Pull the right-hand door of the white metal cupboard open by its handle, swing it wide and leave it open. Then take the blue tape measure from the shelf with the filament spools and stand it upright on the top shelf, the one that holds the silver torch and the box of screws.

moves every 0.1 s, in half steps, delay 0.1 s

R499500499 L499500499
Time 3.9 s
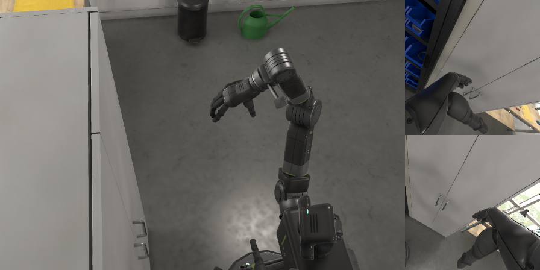C558 R537755421501600500401501485096t515488623i521606624m504606625r487607622l472604602e597772440 L536771320455533583578469555096t515512623i521394624m504394625r487393622l472396602e576794232

R494520497494502503500t500506501i500494501m500494500r500494500l500496502
R490552496486506506500t500511501i500489501m500488500r500488500l500491504
R484584493478510509500t500511501i500488501m500488500r500488500
R479602491472512512500t500512500i500488500m500488500r500488500 L499498501
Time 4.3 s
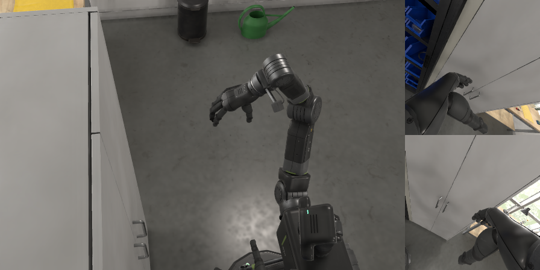C558 R536762420498600493401497488086t515496624i521597626m504598625r488598622l472598605e599776446 L536771319455533583578469555096t515512623i521394624m504394625r487393622l472396602e576794232

R474612487469512515500t500512500i500489500m500488500r500488500l501495503
R473612485468512514500t500512500i500489500m500488500r500488500l501491503
R468610487468514511500t500512500i500489500m500488500r500488500l500486503
R464612488468514508500t500511500i500489500m500488500r500488500l500484501
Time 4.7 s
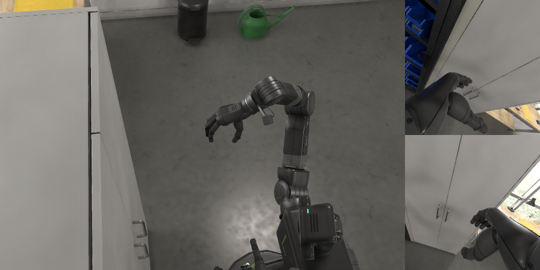C558 R531785417486595472401486499058t515510624i521583626m504583625r488583622l473589609e603796465 L536771320455534583578469555096t515512623i521394624m504394625r487393622l472396602e576794232

R461610486469514507500t500510500i500495500m500495500r500495500l500488500
R460606481469516507500t500502500i500494500m500495500r500495500l500496500
R454600476470516505500t500502500m500497500l500497500
R448596470473518502500i500497500m500499500
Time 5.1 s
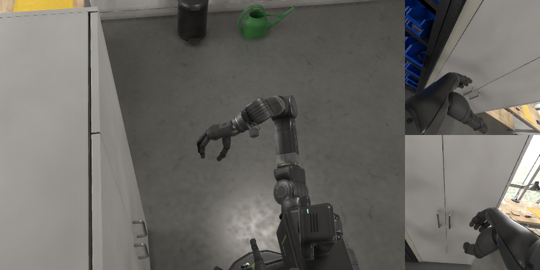C558 R522808413477585453403482514040t515519624i521574626m504574625r488574622l472576609e594822477 L536771320455534583578469555096t515512623i521394624m504394625r487393622l472396602e576794232

R444592466475520501500t501511498i500495499m500497499l500498500
R441588464476522499500t500501500i500499500m500499500e422610481
R438584461479524499500t500506499i500497499m500497499e463564484
R438580455484526499500t499497501i500502501m500500501e490518496
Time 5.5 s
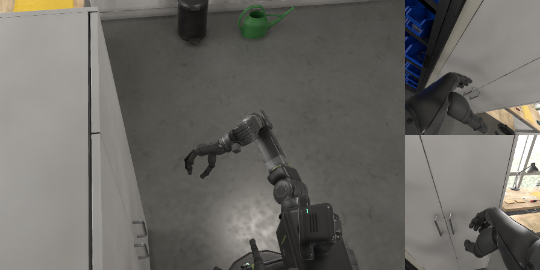C558 R508829405468574441407487534032t515524624i521570625m504571625r488573622l472574609e574852475 L536771320455534583577469555096t515512623i521394624m504394625r487393622l472396602e576794232

R439576451486526498500i500502500m500501500e469518490
R433578451486528498500e433542467
R426578450486530498500t500498500
R426576447489534498500e405562435
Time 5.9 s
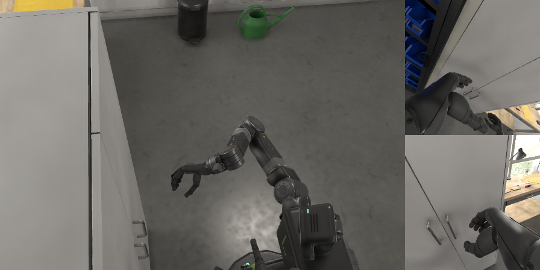C558 R496843396459569440414492550034t515523625i521571625m504572625r488573622l472574609e567856472 L537771320455534583578469555096t515512623i521394624m504394625r487393622l472396602e576794232

R429568447493536496500e404558426
R431562445493534496500
R435556447494532497500
R444548455496528496500
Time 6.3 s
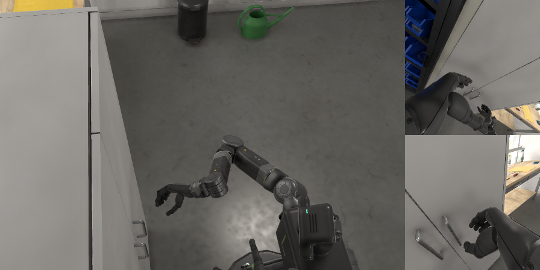C558 R479859383446566448430499571035t515522624i521572625m504572625r488573622l472574609e544871452 L536771319455534583577469555096t515512623i521394624m504394625r487393622l472396602e576794232

R460534470498522496500
R480518486
R496504499500504500500
R501498501
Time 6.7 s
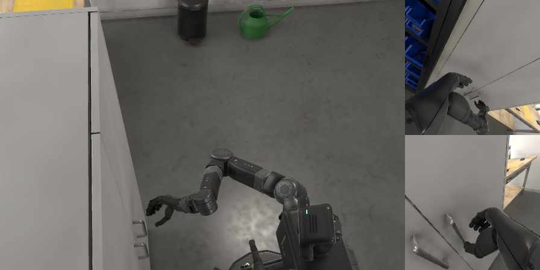C558 R473864379442567453437501578035t515522624i521572625m504572625r488573622l472574609e539874444 L536771319455533583577469555096t515512623i521394624m504394625r487393622l472396602e576794232

hold
R494504495
R477520484
R464536474
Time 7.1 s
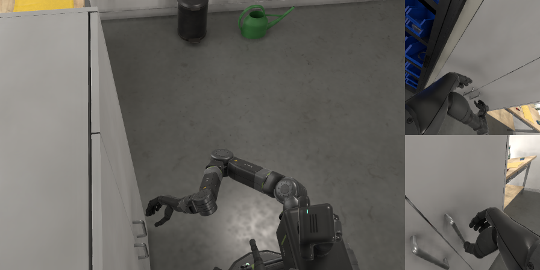C558 R471865378442566453437501578035t515522624i521572625m504572625r488573622l472574609e538875443 L536771319455533583577469555096t515512623i521394624m504394625r487393622l472396602e576794232

R460542470
R464536471e491512478
R470532477
R478524485
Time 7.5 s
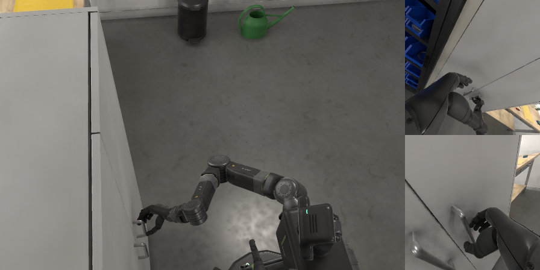C558 R464873373442567453437501578035t515522624i521572625m504572625r488573622l472574609e537878439 L536771319455534583577469555096t515512623i521394624m504394625r487393622l472396602e576794232

R491514492
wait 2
Ri501503501
Rt500505500i500498501m500496500r500495500l500496500
R499498499i500497500l500495500
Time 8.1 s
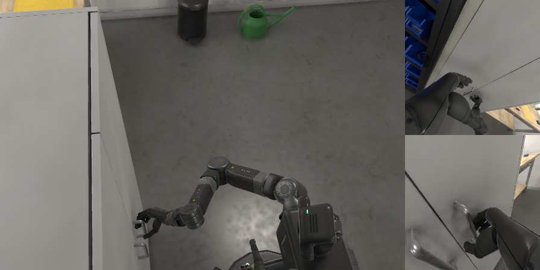C558 R462876371442567453437501578034t515522624i521570625m504572625r488573622l472574609e536880437 L536771319455533583578469555096t515512623i521394624m504394625r487393622l472396602e576794232

R498498496t500505500i500496500m500496500r500495500l500495500
R498498496t500504500i500495500m500496500r500495500l500495500
R500498497t500504500m500496500r500495500l500495500
R500498497t500504500i500496500m500496500r500495500l500495500
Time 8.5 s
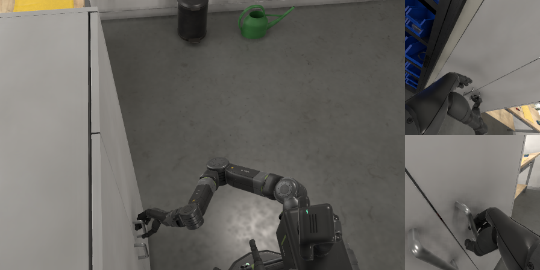C558 R461876371442567453437501578023t515528624i521564625m504567625r488566622l472567609e536880437 L536771319455533583577469555096t515512623i521394624m504394625r487393622l472396602e576794232

R500498497t500504500i500495500m500496500r500495500l500494500
R497498497t500504500i500495500m500496500r500495500l500494500
Rt500504500i500495500m500496500r500495500l500494500
Rt500504500i500495500m500495500r500494500l500494500
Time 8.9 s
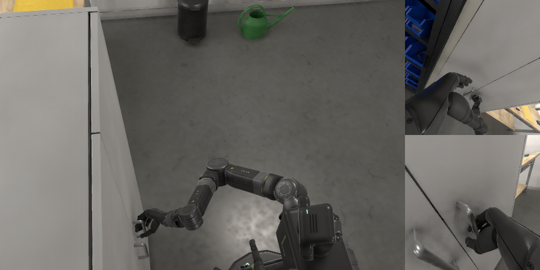C558 R461876370442567453437501578012t515533624i521558625m504562625r488559622l472560609e536880436 L536771319455533583577469555096t515512623i521394624m504394625r487393622l472396602e576794232

Rt500504500i500495500m500495500r500494500l500494500
Rt500504500i500495500m500495500r500500499
Rt500505500i500495500m500495500
R504498498500498500500t500505500m500495500
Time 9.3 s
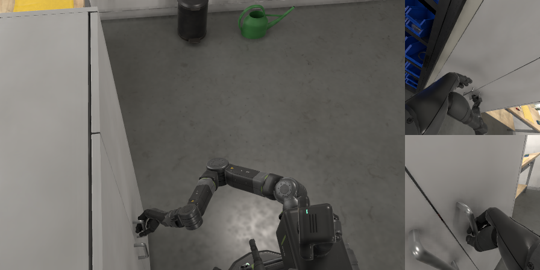C558 R461876371442567453437501578002t515537624i521553626m504556625r487557622l472554609e536880436 L536771320455534583577469555096t515512623i521394624m504394625r487393622l472396602e576794232

R508498500499494501500t500505500m500495500
R514498502499490501500t500504499i500497499m500499500
R517498505499488501500t501513495i500490496m500497498r500498499l500495500
R521498506497486503500t503523489i499483493m500495496r501497499
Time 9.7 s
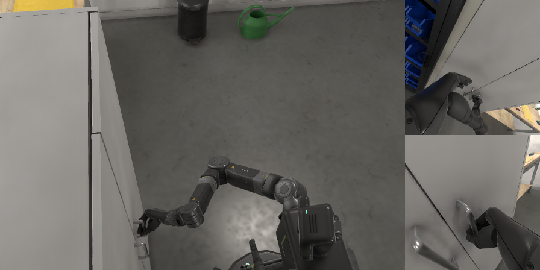C558 R462876370444566450433501575000t515541625i521552626m504552626r487559622l472553609e537880438 L536771319455534583577469555096t515512623i521394624m504394625r487393622l472396602e576794232

R531498508497482503500t504531483i498479490m501491495r501495498
R543498513496476504500i498478490
R551498518495468506500t506527485i501476489
R557498524493464504500i499477489
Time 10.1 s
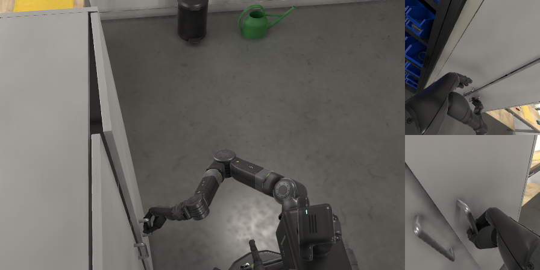C558 R469876372451563440423500564000t514545623i521551626m505551625r488559621l472549609e543880446 L536771319455533583578469555096t515512623i521394624m504394625r487393622l472396602e576794232

R562498528493462504500t504524488i497480491m500494497r500497499
R566498535493462504500t505528485i497479490m500493496
R579500547492462503500
R587500560492462503500
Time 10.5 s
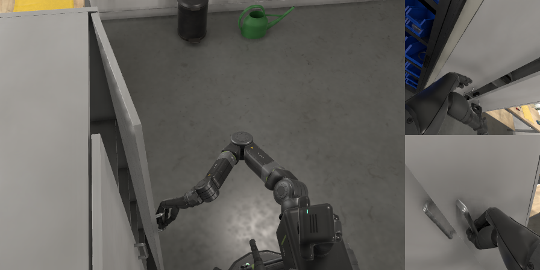C558 R483876377467559426409500541000t515544623i522550626m505550624r487558621l472548609e560872464 L536771319455533583578469555096t515512623i521394624m504394625r487393622l472396602e576794232

R588500567493462502500
R581500571494466500500
R574500578496472499500
R570500586497480500500
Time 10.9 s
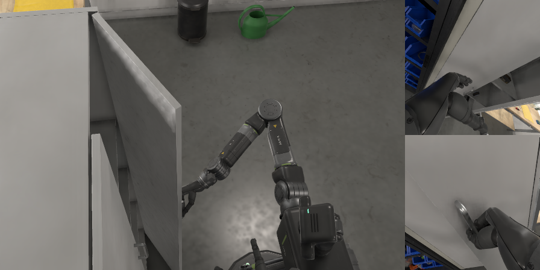C558 R503876393488554417401500514000t515544623i522550626m505550624r487558621l472548609e588823477 L537771320455533583578469555096t515512623i521394624m504394625r487393622l472396602e576794232

R565500591500486500500
R559500597501490499500
R554500603
R546500606503498500500t506527486
